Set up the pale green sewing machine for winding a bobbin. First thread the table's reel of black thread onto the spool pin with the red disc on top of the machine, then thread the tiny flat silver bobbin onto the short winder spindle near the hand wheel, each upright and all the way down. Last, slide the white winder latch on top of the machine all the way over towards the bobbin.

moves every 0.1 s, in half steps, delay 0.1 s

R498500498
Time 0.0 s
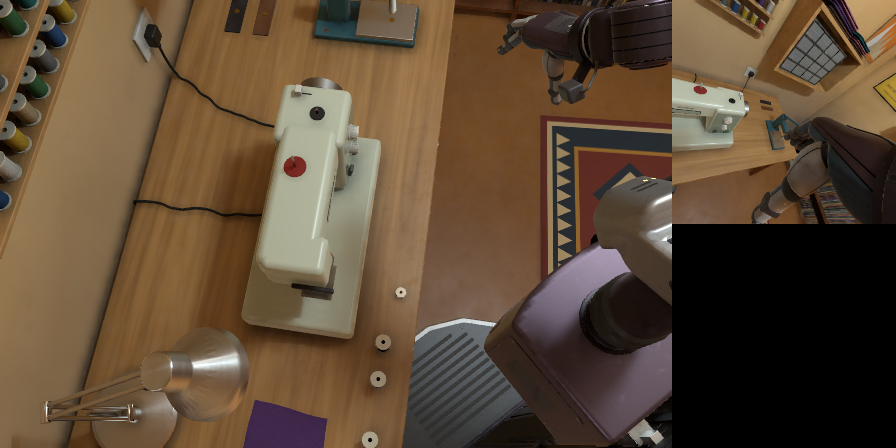C570 R555679367500600500442500581081t513490603i518589604m503589605r489590602l476588586e635621341

hold
Ri501500500r500491501l500498501
Rm501500500r500464495l502480506
Ri502500500m502500500r502447472l505455497
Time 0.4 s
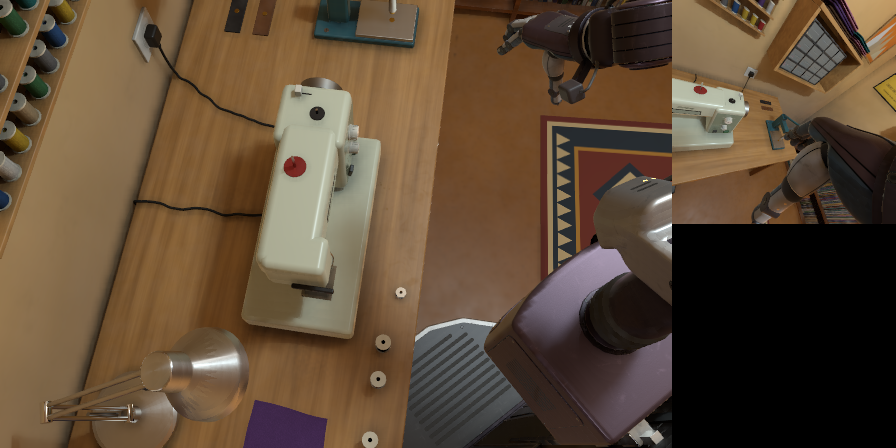C570 R555679367500600500442500581081t513490603i518589604m503589605r489588603l476587586e635621342

Rr502458456l506449473
Rr502482464l503469461
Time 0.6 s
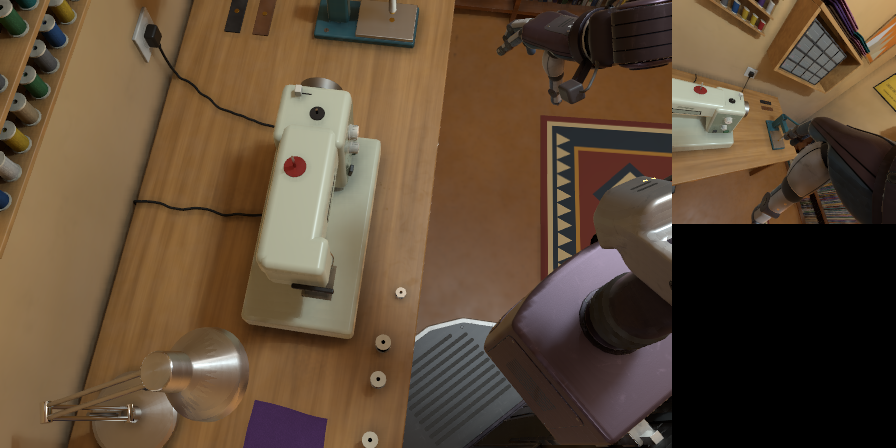C570 R555679367500600500442500581081t513490603i519589604m504589605r489551595l478564591e635621341

Rl502491469
Rl500500489
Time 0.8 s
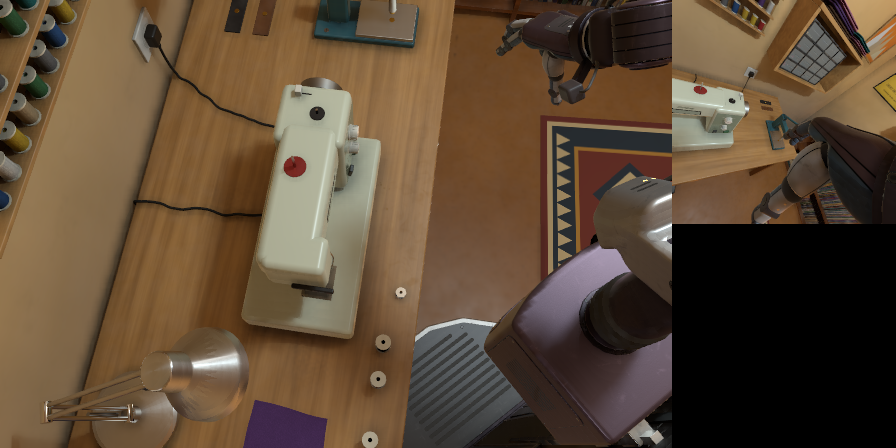C570 R555679367500600500442500581081t513490603i520589604m505589605r491533563l482532564e635621341

Rr500500496l501500496
R503510504500490500500r500500498
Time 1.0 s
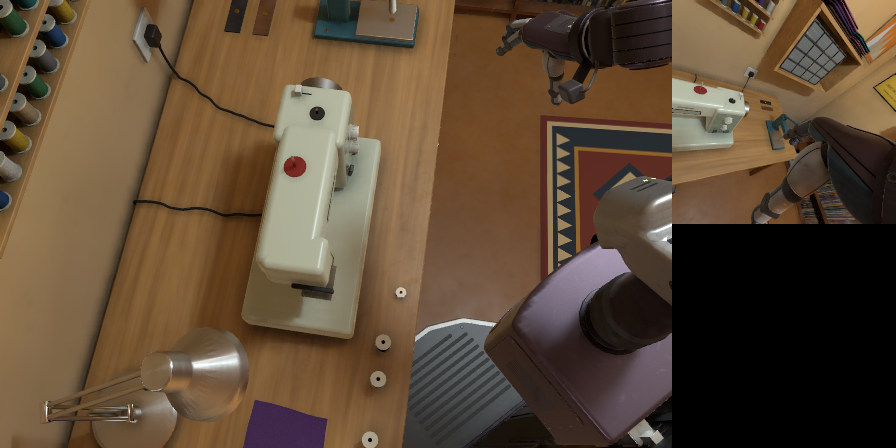C570 R555679367500600500442500581081t513489603i520589604m505589605r491533559l482532552e635621341

R509528509500474500500r500500498
R521552519500462500500r500500499
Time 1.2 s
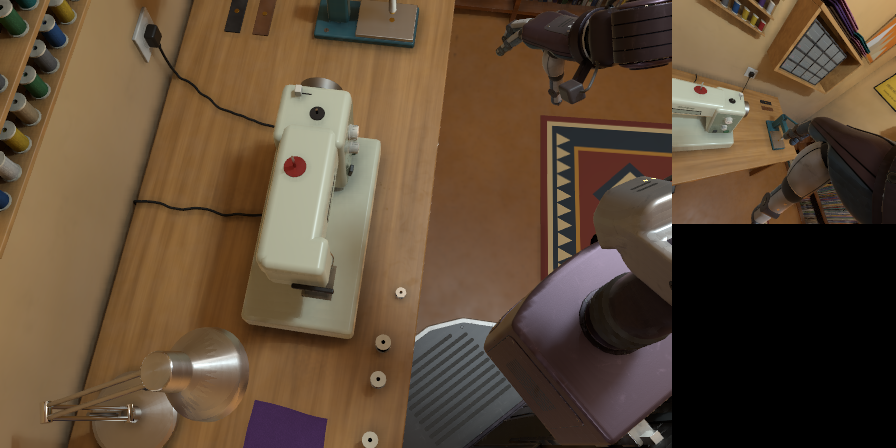C570 R556680367500600500440500580081t513489603i520589604m505589605r492533557l482532551e636622342

R533572529500460500500
R537582533500462500500l500501500
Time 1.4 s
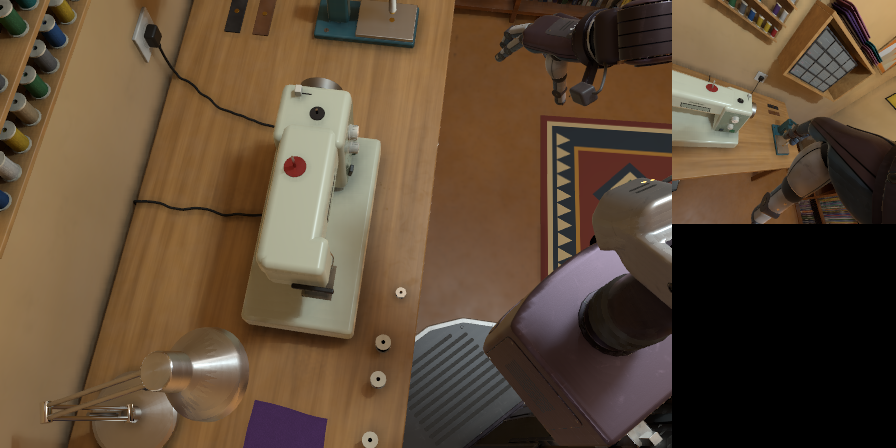C570 R558684368500600500430500572081t513489603i520589604m505589605r492533556l483532550e641630346

R537586527500464500500
R532586521502464498500t500501500i500498500m500499500e541604506
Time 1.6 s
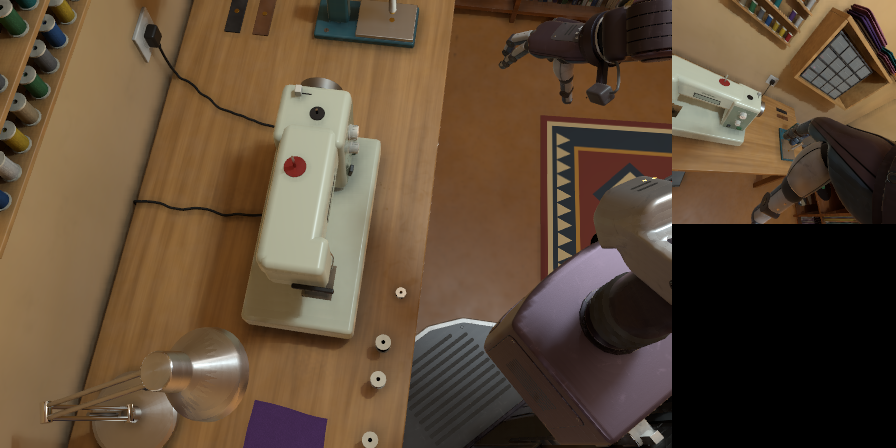C570 R562693372499600499421500562081t513489603i520589604m505589605r492533556l482532550e647643351

R529594520502462498500i500499500e526546486
R529602518502460498500t500502501i500497501m500498500
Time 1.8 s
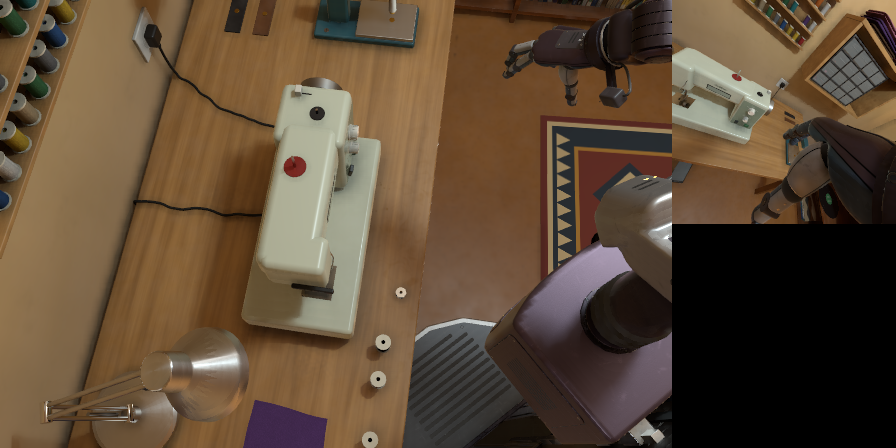C570 R565701374499600499414500552081t513490603i520588604m505589605r492533556l482533550e652656352

R521610505502460500500t500502501i500499501m500497500
R509614493502458500500t500504501i500496501m500495500
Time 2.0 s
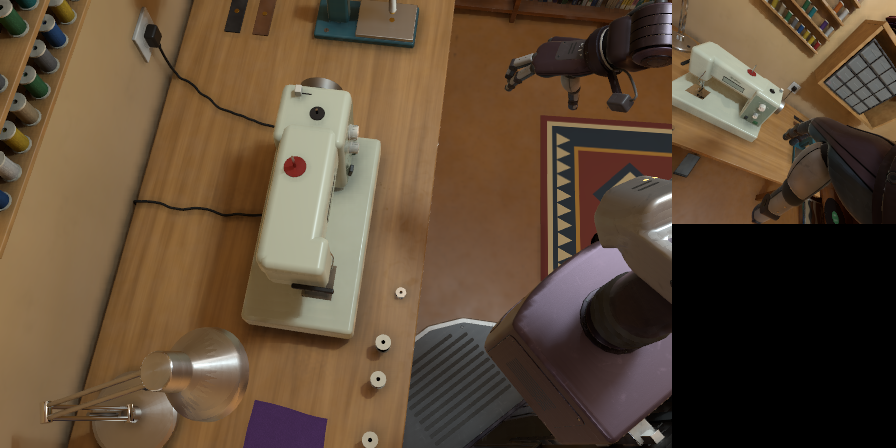C570 R568711376500600500408500539081t513491603i520587605m505588605r492533556l482533550e653657351

R490610473500458498500t500510502i500495501m500497500r500500499l500500499
R473600458500460498500t500504500i500496500m500495500
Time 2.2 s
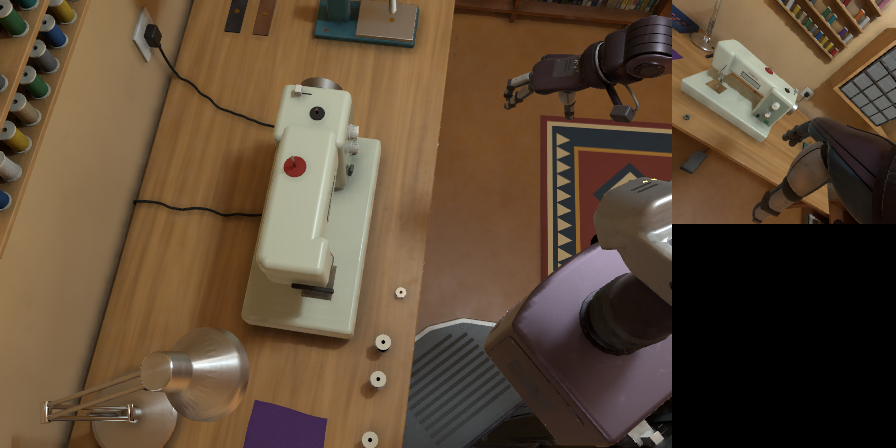C570 R570722376499600500403499526081t513492604i520585605m505586605r492533556l482533550e653660352

R456588440500460500500t500501500m500497500
R446574429502458500500i500497499m500495500
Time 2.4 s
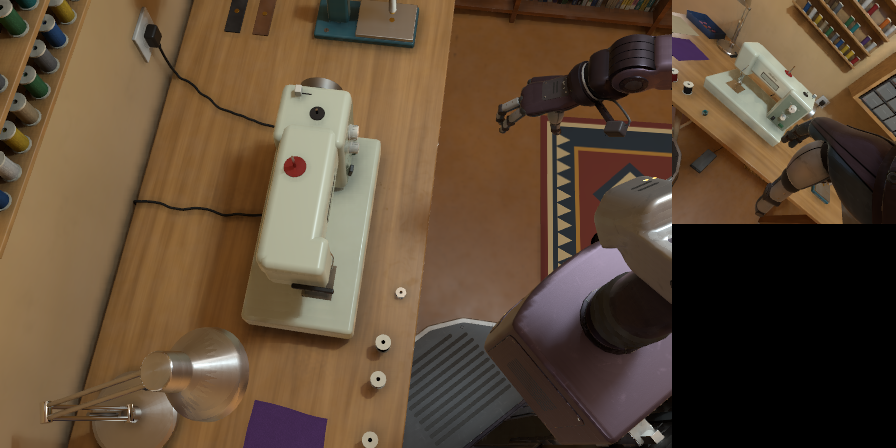C570 R568733372500600499401500512072t512497605i520582606m505583605r492533555l482533550e652669356

R439564420500458500500m500497500l500500501
R435556419500460500500t500503499i500496500m500496500
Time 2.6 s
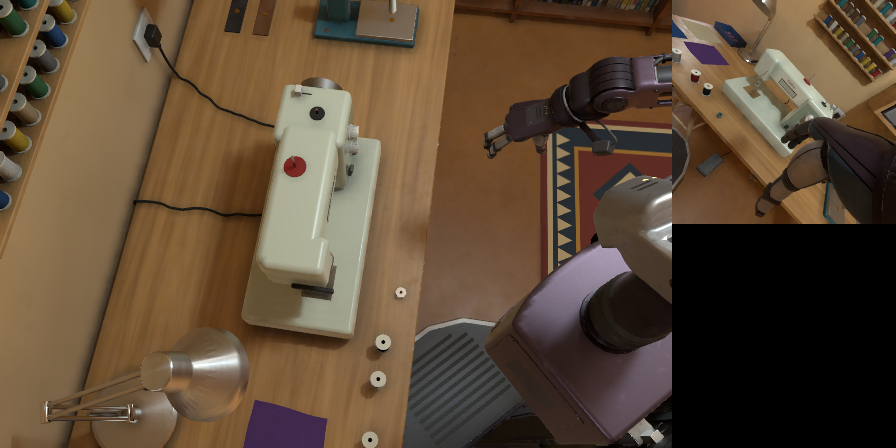C570 R563741365500600500400500497071t513497605i520580605m505581605r492533555l482533550e649681359

R430552418500468500500t500502499
R430550416500476500500t500503499i500496500m500496500
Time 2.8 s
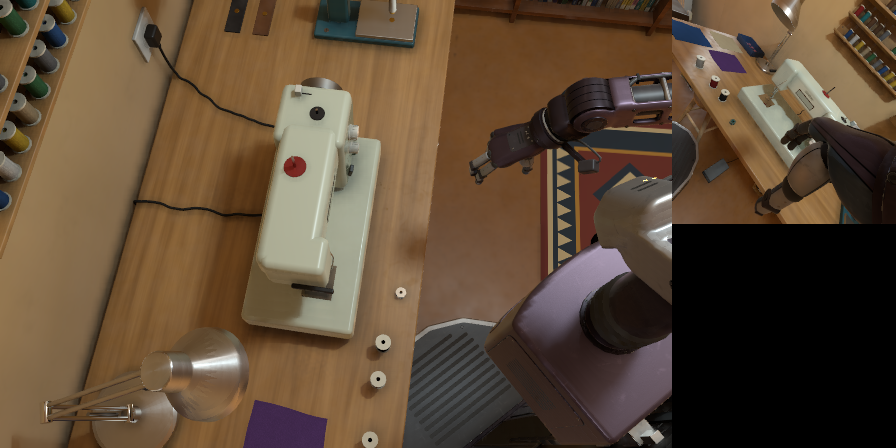C570 R557746358500600500401500484068t513497605i520578605m505579605r492533555l482533550e644694361

R432550415500488498500t500505500
R432550415t500506500i500496500m500495500
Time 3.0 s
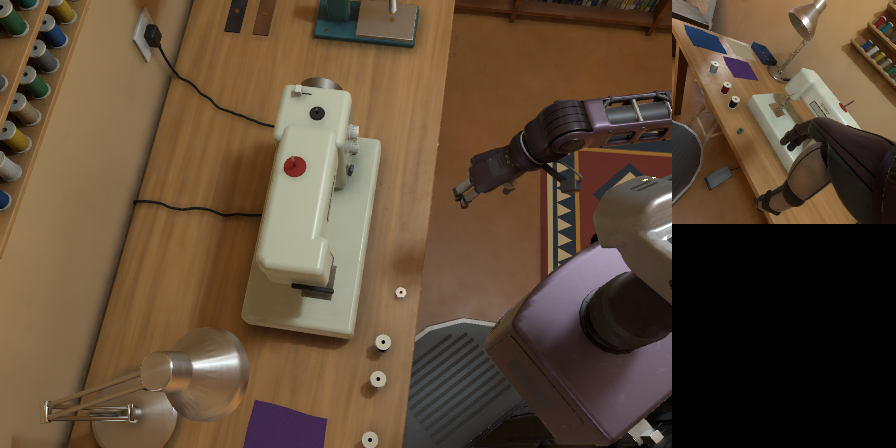C570 R550752350500600500403500475064t513499604i520576605m505577605r492533555l482533550e638707361

R432550417i500499500m500499500
R432550417t500512500i500493500m500494499r500501499l500500499
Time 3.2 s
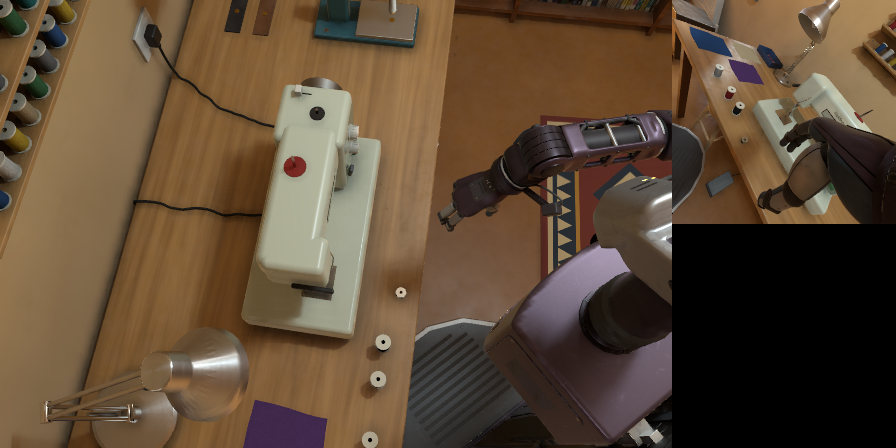C570 R543757341501600500404500473058t513503604i520574605m505574605r492533555l482533550e630718359

R434550417t500505500i500496500m500496500r500501500
R432550415t501514499i500493500m500493499r500500499
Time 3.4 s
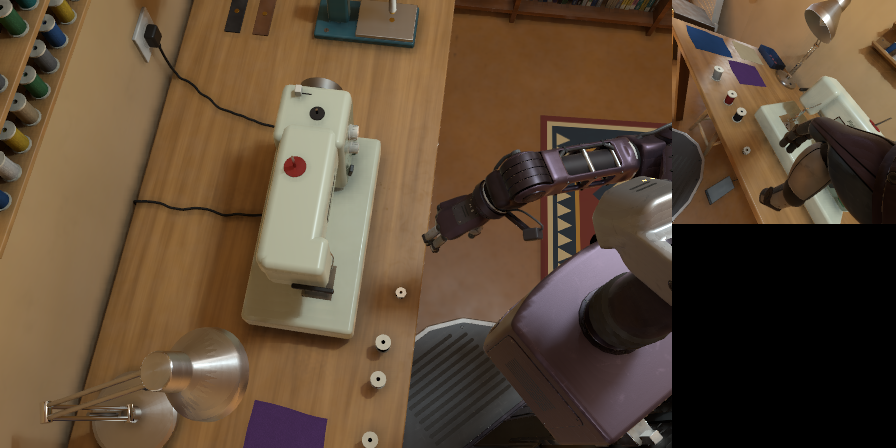C570 R537762333501600500404500473052t513507604i520572605m505572605r492534555l482533550e622728355

R432550417t500501500i500499500m500500501r500500501l501500500
R432550417t500513498i500493499m500494499r500500499l501500499
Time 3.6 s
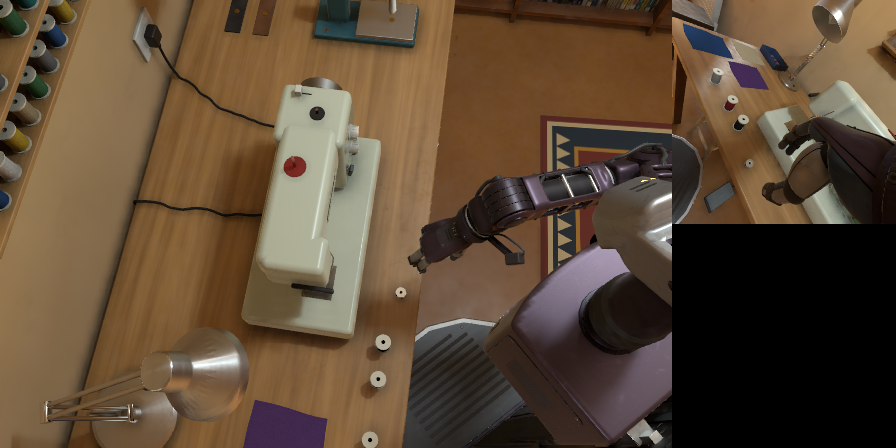C570 R530767325501600499404500473043t513513604i520568605m505568605r492534555l482533550e614736350

R432550417t499495500i500501500m500500501r500500501l500500501
R434552417
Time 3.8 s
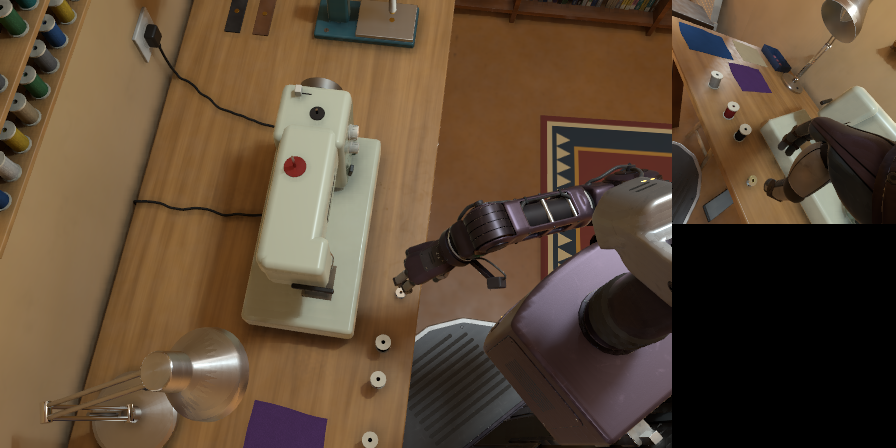C570 R523772317501600499404500473037t513516604i520566605m505567605r492534555l482533549e607742344

R437556421t500492501
R444560430m500501500
